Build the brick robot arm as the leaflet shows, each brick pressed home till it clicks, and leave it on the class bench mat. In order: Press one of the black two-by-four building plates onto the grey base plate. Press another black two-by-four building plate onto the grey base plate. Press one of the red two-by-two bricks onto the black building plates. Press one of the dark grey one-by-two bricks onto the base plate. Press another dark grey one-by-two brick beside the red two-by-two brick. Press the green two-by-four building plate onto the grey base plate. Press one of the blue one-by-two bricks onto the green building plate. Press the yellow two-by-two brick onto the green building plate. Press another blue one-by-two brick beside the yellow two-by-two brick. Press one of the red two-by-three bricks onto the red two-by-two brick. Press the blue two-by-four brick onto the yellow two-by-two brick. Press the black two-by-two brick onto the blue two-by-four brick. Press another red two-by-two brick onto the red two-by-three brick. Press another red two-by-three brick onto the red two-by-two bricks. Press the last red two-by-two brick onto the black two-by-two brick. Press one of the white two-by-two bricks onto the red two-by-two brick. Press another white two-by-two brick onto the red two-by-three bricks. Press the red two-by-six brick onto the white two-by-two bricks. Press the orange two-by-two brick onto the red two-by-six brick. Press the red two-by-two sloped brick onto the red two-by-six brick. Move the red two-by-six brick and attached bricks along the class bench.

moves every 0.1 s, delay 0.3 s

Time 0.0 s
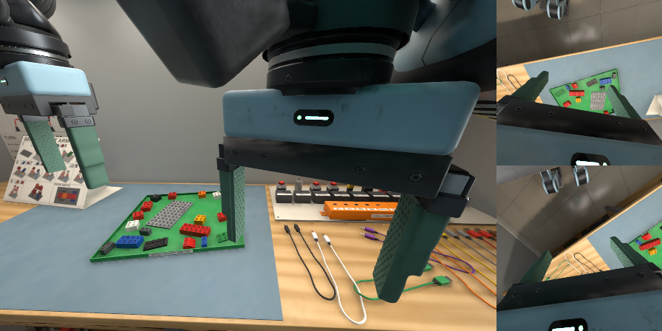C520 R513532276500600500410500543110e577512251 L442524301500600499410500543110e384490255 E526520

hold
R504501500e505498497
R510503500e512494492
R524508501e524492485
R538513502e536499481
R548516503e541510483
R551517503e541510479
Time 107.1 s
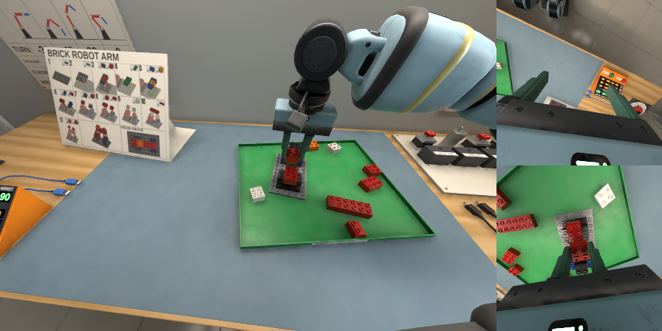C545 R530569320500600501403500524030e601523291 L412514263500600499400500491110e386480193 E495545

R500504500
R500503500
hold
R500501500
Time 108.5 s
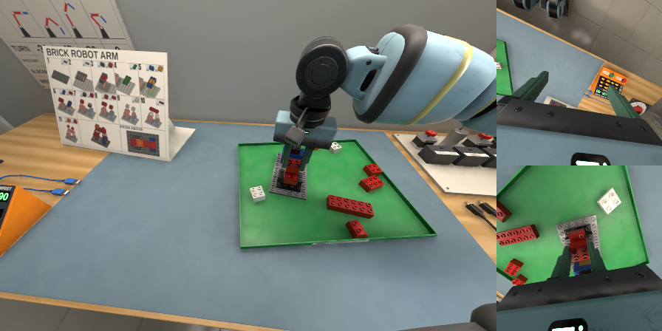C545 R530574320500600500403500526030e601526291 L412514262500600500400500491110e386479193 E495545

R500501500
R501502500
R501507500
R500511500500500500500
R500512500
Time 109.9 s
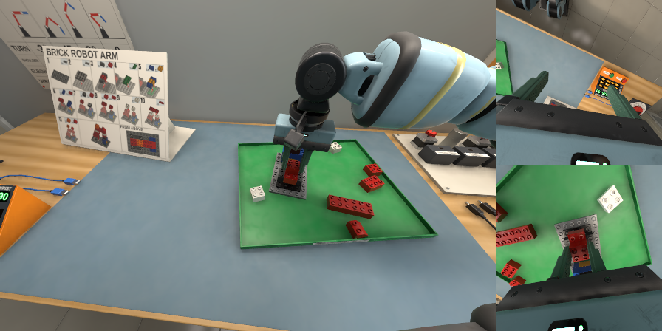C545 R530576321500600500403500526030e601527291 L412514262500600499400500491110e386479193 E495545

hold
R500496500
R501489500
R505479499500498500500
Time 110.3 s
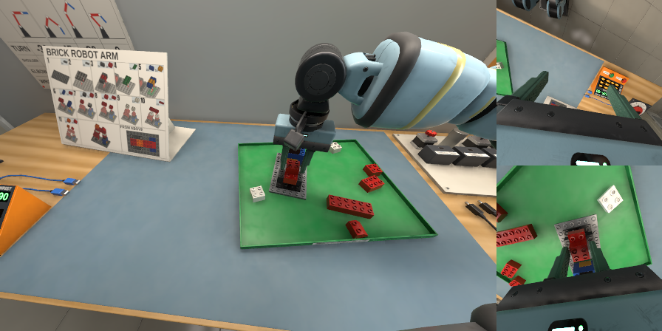C545 R530576320500600500403500526037e602527291 L412514262500600500400500491110e386479193 E495545

R514470499500495500500
R526473499500492500520e519490488
R539486498500488500500e529497483
R547496498500485500500e535504479
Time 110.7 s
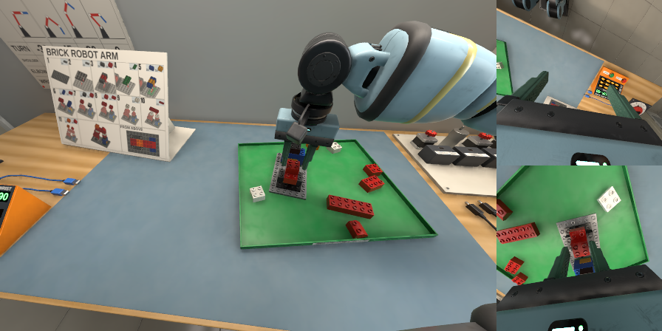C545 R532569320500600500403500524037e603524290 L412514262500600500400500491110e386479193 E495545

R549500498500484500500e535507477
R549500498500484499500e534507475
R549500497500484499500e530506475
R549501497499484500500
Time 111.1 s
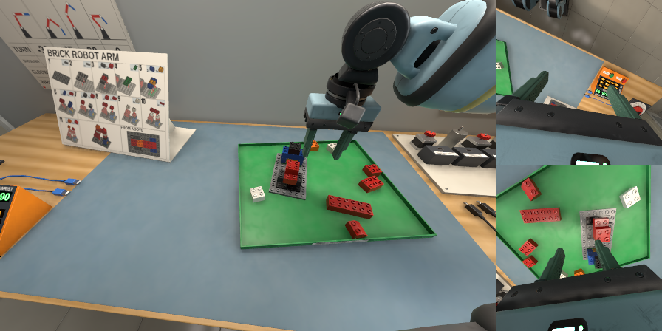C545 R549564320499600500400499505057e617524281 L412514262500600499400500491110e386479193 E495545

R549501498500485500500
R545505499500486499500
R538512499500488499500
R526523499500491500500
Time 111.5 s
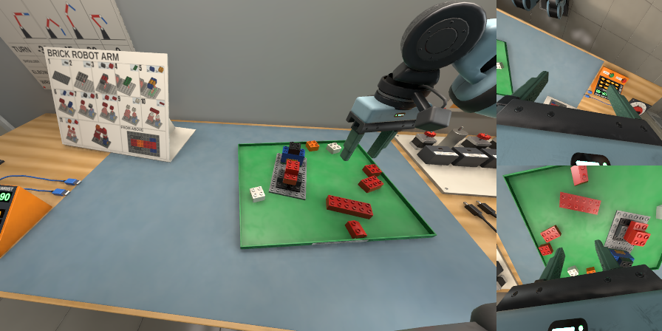C545 R571564319499600500402499481057e630528269 L412515263500600500400500491110e386479193 E495545

R513536500
R504537500
R500528500e501505499
R500516500
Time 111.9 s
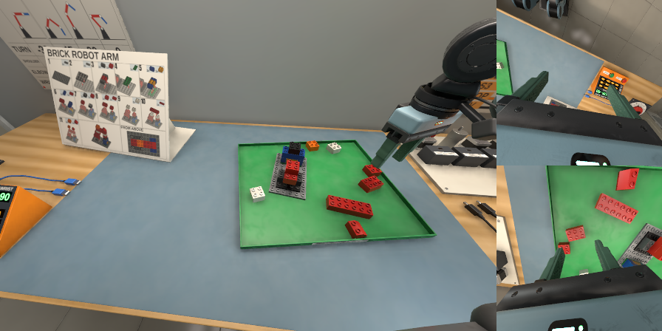C545 R585572318499600500406499466057e636534262 L412515263500600500400500491110e386479193 E495545

R500507500
R500503500
hold
hold
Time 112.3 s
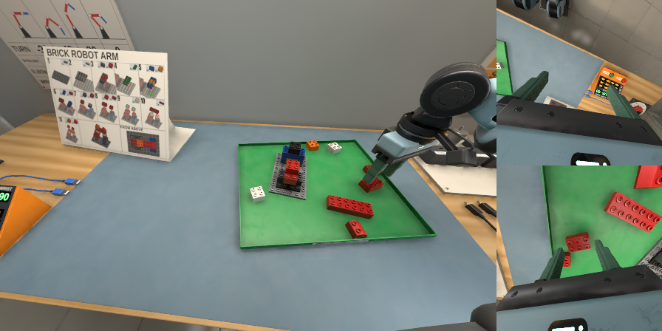C545 R586582318500600500406500466057e637536261 L412514262500600500400500491110e386479193 E495545

hold
R500504501
R501508501
R501513500
R500514500
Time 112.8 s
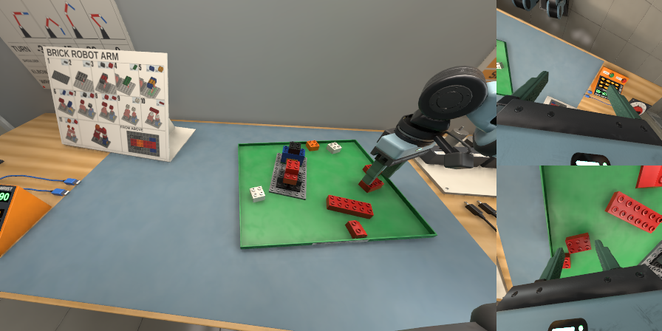C545 R586583318500600500406500466057e637536261 L412514262500600500400500491110e386479193 E495545

R500510500
R500506500500500500460
R500503500500500499460
R500501500500500500460
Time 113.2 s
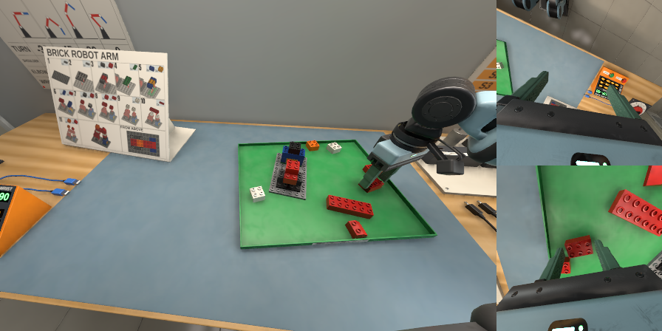C545 R586588318500600500406500466057e637538261 L412514262500600500400500491110e386479193 E495545

R500500500500500500490
R499499500500499500490
R494493501500496500490
R485483502500492500500
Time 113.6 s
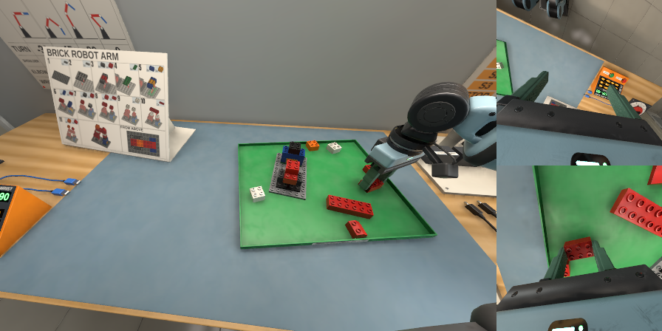C545 R586589318500600500406500466047e637538261 L412514262500600500400500491110e386479193 E495545

R467470503500483500500
R449460504500474500500e472481534
R439459505500469499500e462477540
R436465505500468499500e457480540
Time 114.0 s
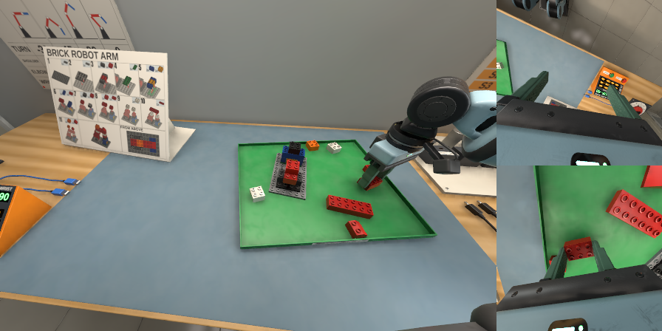C545 R581584319500600500410500457046e634536266 L412514262500600500400500491110e386479193 E495545

R435479505500467500500e454486536
R438492506500467500500e454492532
R447498505500472501500e459496525
R459501503500479501500
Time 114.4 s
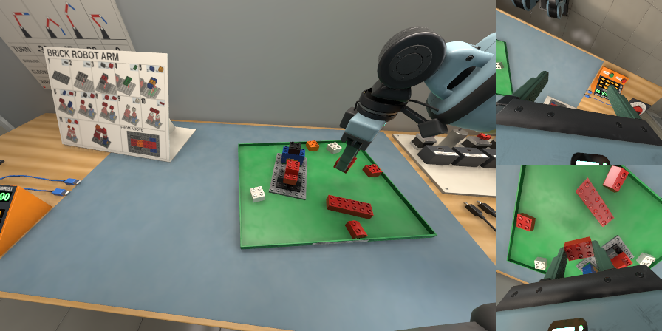C545 R555568321501600500439500421046e616527283 L412514263500600499400500491110e386479193 E495545

R476502502500488500500
R490503501500495500500
R498503500
R500504500
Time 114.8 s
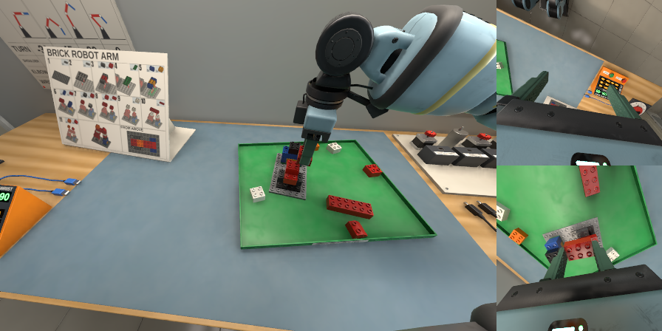C545 R534567323500600500473500404046e601526291 L412515263500600499400500491110e386479193 E495545

hold
R500503500
hold
hold
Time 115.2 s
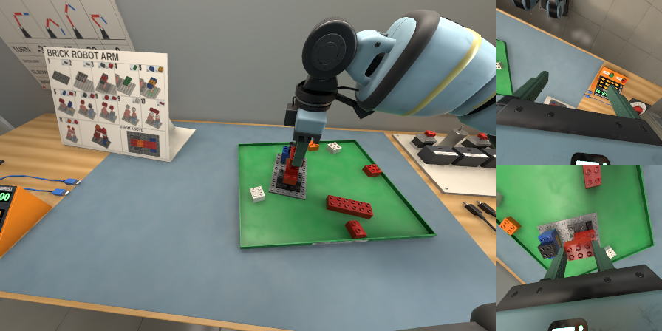C545 R532569323500600500475500403046e601527292 L412514263500600500400500491110e386479193 E495545

hold
R499501501501501500500
R499503502
R498504502
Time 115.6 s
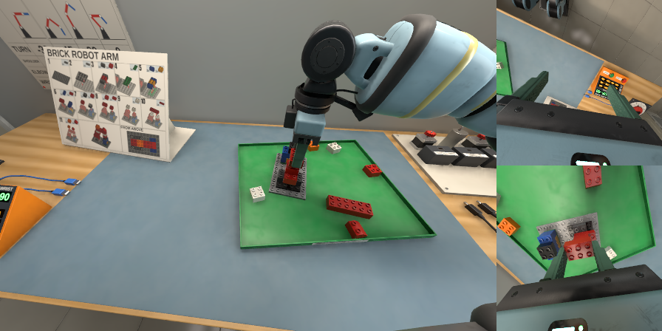C545 R532569323500600500475500403046e601527291 L412514263500600500400500491110e386479193 E495545

R498504501
R498503500
R498503500
R499503501
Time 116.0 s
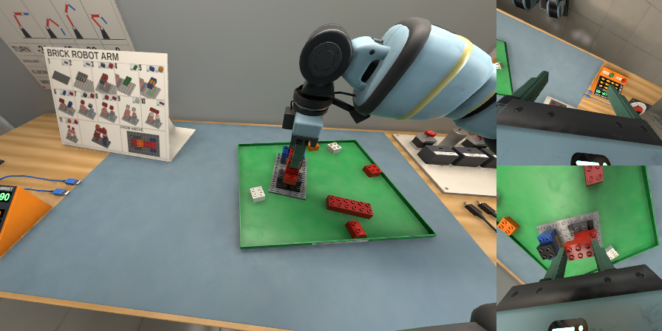C545 R532571324500600500474500403046e601528292 L412514263500600500400500491110e386479193 E495545

R500503501
R501507501
R501512500
R501513500
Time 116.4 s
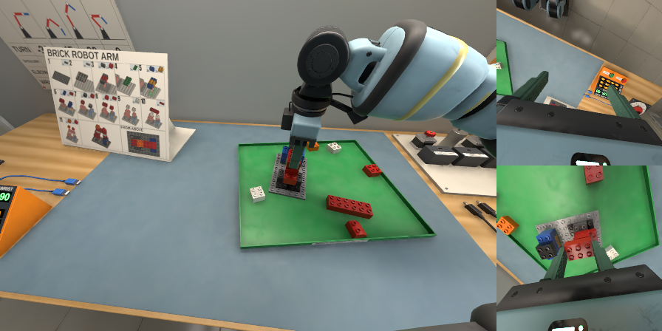C545 R531571324500600500474500403046e600528292 L412515263500600500400500491110e386479193 E495545

hold
R500507500
R501502500
R501501500
hold
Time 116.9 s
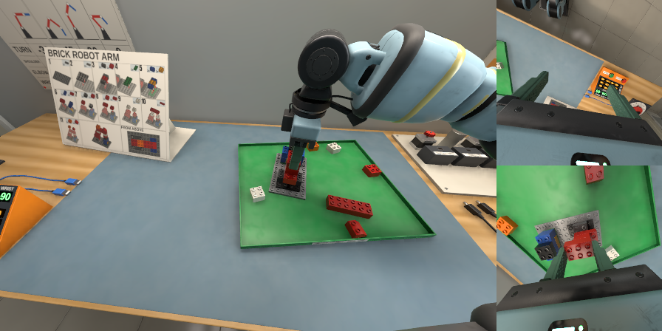C545 R531572324500600500474500403046e601529292 L412515263500600500400500491110e386479193 E495545

hold
R500501500500500500510
R500501500500500499507
hold
R500500500500500500500
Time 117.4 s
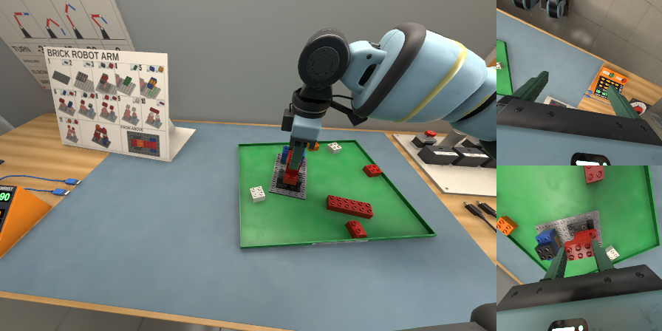C545 R531572324499600500474500403049e601529292 L412514263500600500400500491110e386479193 E495545

R500496500
R500489500
R501484500
R502483500e500489499
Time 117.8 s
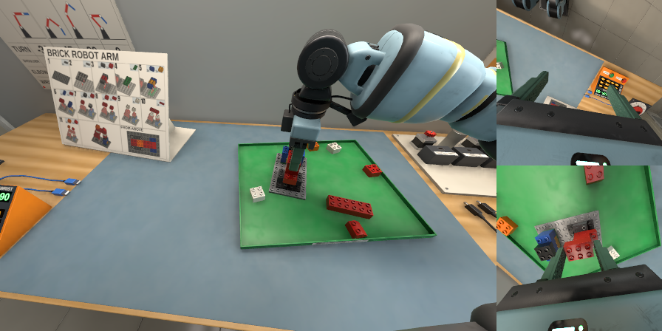C545 R532572324500600500474500403053e601529292 L412514263500600500400500491110e386479193 E495545

R510486501500498500488e505491496
R522494503500496500500e516498492
R535499504500493500500e525503488
R545500505500491500500e531506484
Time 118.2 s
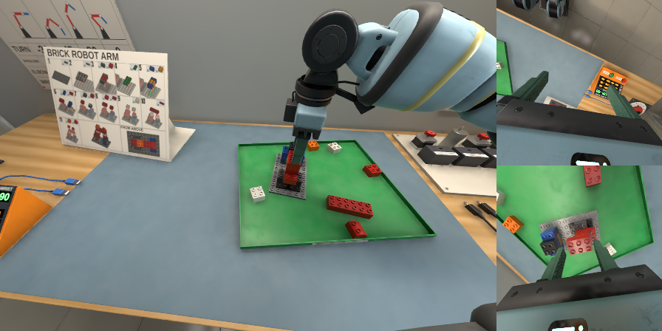C545 R533565324500600500475500403053e601525291 L412514263500600500400500491110e386479193 E495545

R549500506500491500500e532506481
R550500506500491500500e530505480
R550500506500490500500e529505479
R551500506500490499500e526505479
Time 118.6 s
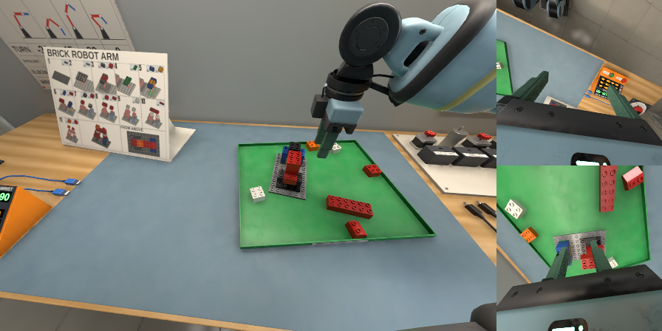C545 R551565326500600500487500401041e614527284 L412514263500600499400500491110e386479193 E495545

R551500506500490499500e523505480
R550500506500491500500e521505480
R548504505500491500500e519505481
R544511505500491499500
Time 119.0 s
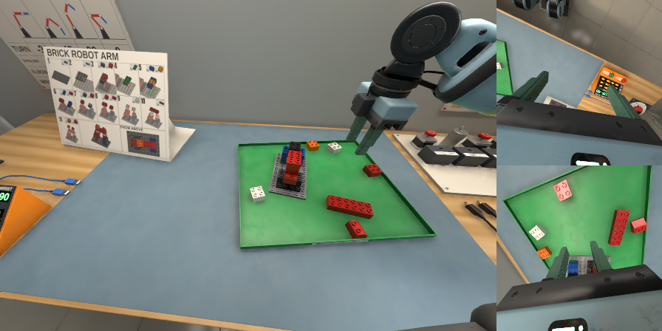C545 R573564329500600500502500400041e625529275 L412514262500600500400500491110e386479193 E495545

R533523504500493499500
R518536503
R507537501500499500500
R502527500
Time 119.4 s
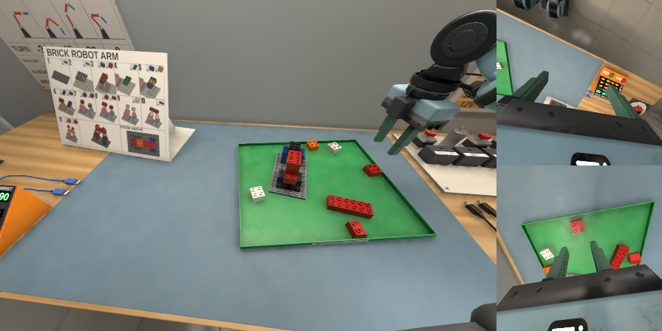C545 R592569331500600500514500401041e632533268 L412514262500600500400500491110e386479193 E495545

R500516500
R500508500
R500503500
hold
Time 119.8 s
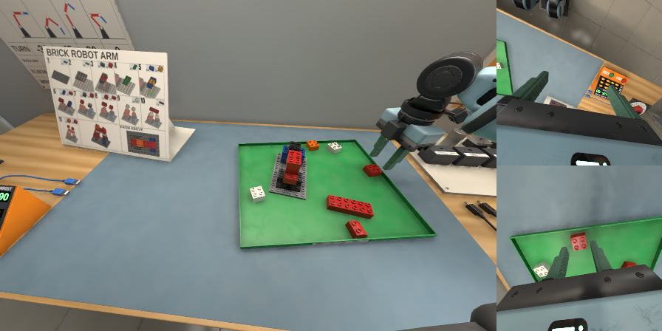C545 R594582331500600500515500401041e634537266 L412514262500600500400500491110e386479193 E495545

R500501500
hold
hold
hold
R500504500
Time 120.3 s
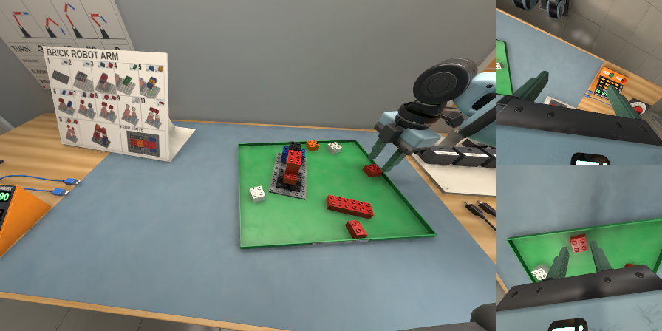C545 R594583331500600500515500401041e634538266 L412514262500600500400500491110e386479193 E495545

R499508500
R499512500
R499514500
R500511500
R500506500500500500460
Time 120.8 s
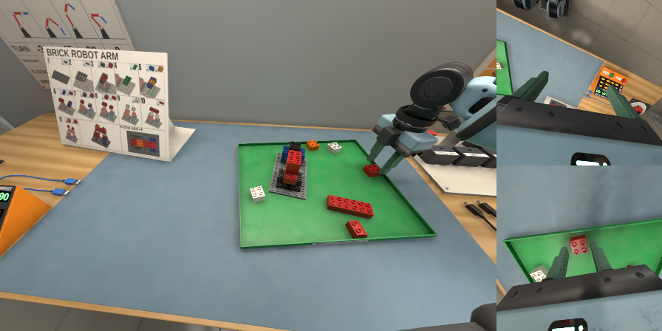C545 R594586331500600500515500401041e634539266 L412514262500600500400500491110e386479193 E495545

hold
hold
hold
R499498501
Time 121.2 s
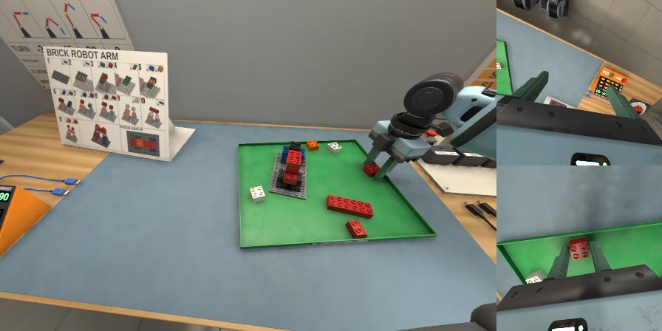C545 R593589331500600500515500401031e634540266 L412514262500600500400500491110e386479193 E495545

R494492502501502500500e497494504
R484484503500504500500e494491507
R465471506500507500500e483487520
R446460509500511500500e471482531
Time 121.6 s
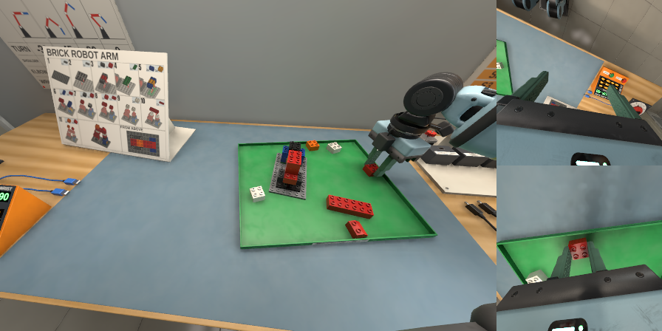C545 R592588331500600500514500401030e634539266 L412514262500600499400500491110e386479193 E495545

R436459511500514500500
R432464511500514500500
R432480511499514500500
R434492512500514500500e452490529
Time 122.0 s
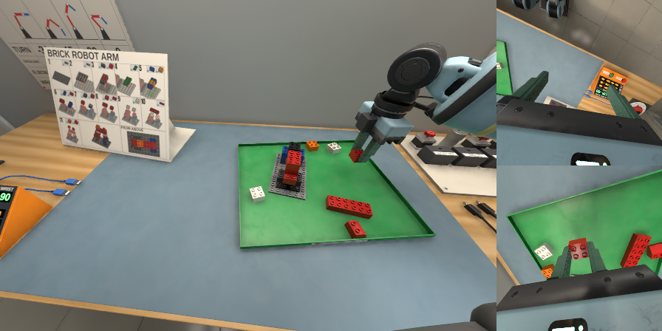C545 R572573335500600501499501400030e622533279 L412515263500600500400500491110e386479193 E495545

R444499510500512500500e457491522
R457500508500509500500
R475501504501506501500
R490504501
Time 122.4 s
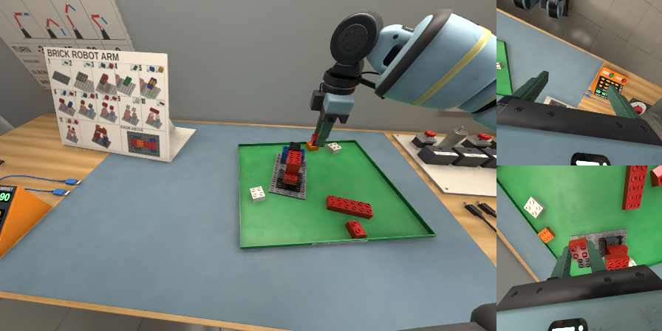C545 R544567340501600500479500402030e602527291 L412514262500600499400500491110e386479193 E495545

R498503501
R500504501
R500503500
R500502500
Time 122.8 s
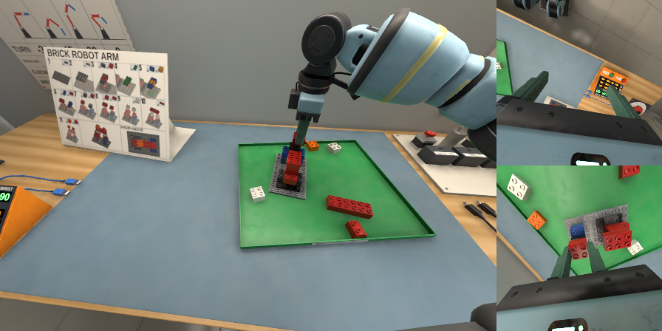C545 R537568341500600500473500404030e596528294 L412515263500600500400500491110e386479193 E495545

R501501500
R501501500
R500501500
hold
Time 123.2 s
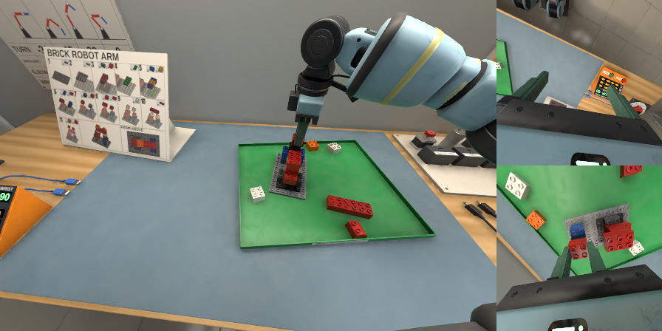C545 R537569341500600500473500404030e596528294 L412515263500600500400500491110e386479193 E495545

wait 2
R499501500
R497502500500499500500
R497503500
R497503501
R498503500
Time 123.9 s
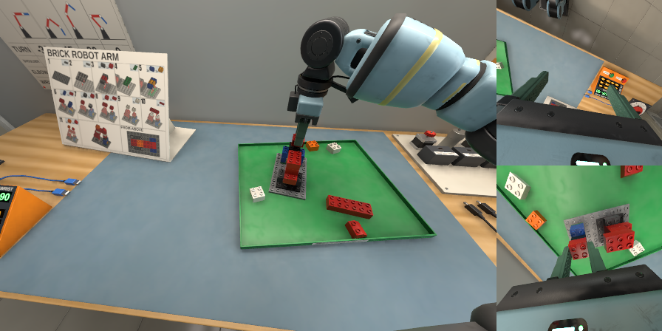C545 R537570341500600500474500404030e596529294 L412515263500600500400500491110e386479193 E495545

R499502500
hold
R500502501
R500506501
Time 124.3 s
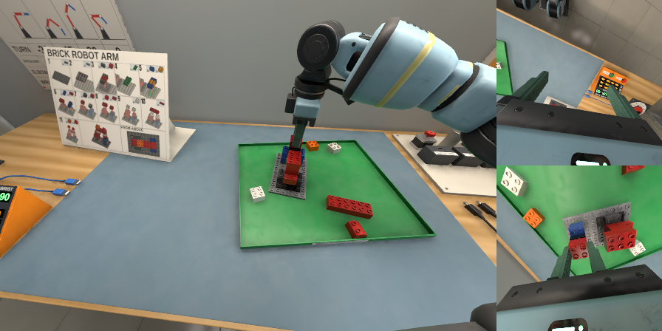C545 R536571341500600500474500403030e596529294 L412515263500600500400500491110e386479193 E495545

R500511500
R500512500
hold
R500505500
R500501500
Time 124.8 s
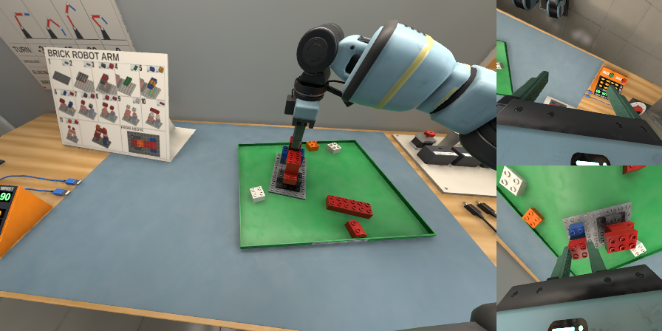C545 R536572342500600501474501403031e596530294 L412515263500600500400500491110e386479193 E495545

R500500500
hold
hold
R500500500499500500510
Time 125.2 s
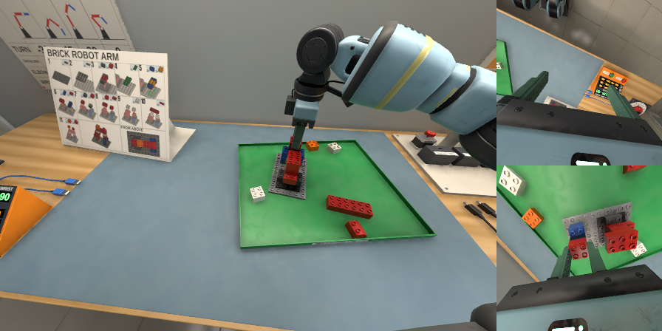C545 R536572341500600501474501403030e596530294 L412515263500600499400500491110e386479193 E495545

R500500500499500500507
hold
hold
R500495500
R500488500
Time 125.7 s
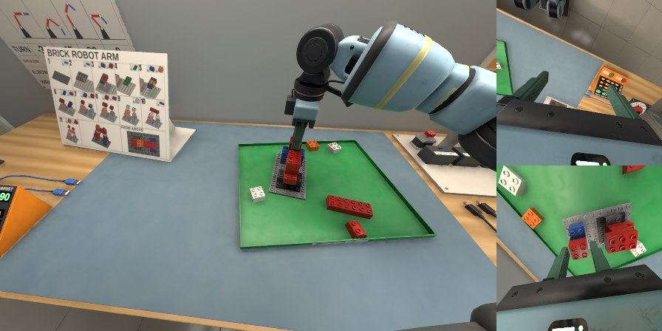C545 R536572341500600500474500403037e595530294 L412515263500600500400500491110e386479193 E495545

R504479501500503500500
R512471504500508500500e502484497
R522473509500515500504e506483494
R532485513500522500500
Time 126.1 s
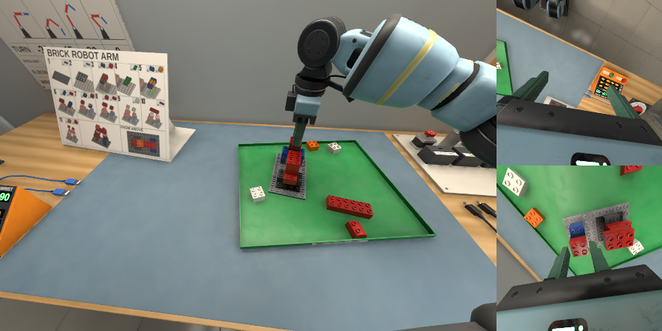C545 R537567341500600500473500404037e595528294 L412515263500600500400500491110e386479193 E495545

R538496515500526500500
R541499516500528500500
R541501516500529500500
R540502516500528500500
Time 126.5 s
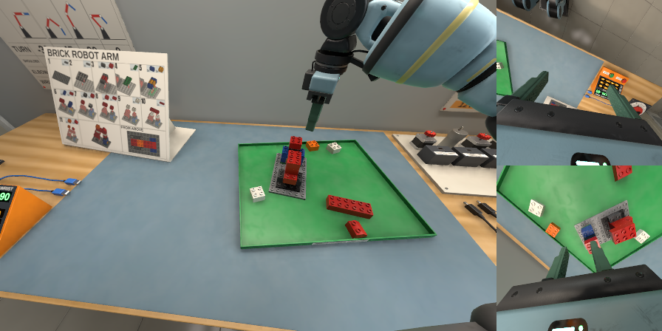C545 R549559346500600500445500416041e599523291 L412514263500600499400500491110e386479193 E495545

R539511516500527500500
R536525515500525500500e513508495
R529537512500520500500
R516542507501512500500
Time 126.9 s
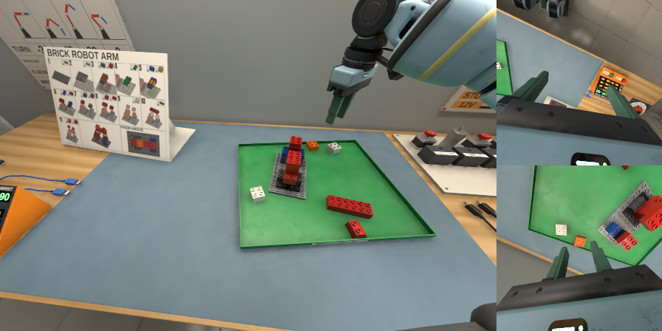C545 R567561353500600500416499446041e605525289 L412514263500600500400500491110e386479193 E495545

R507539503501505499500
R502527501
R500516500500500500500
R500508500
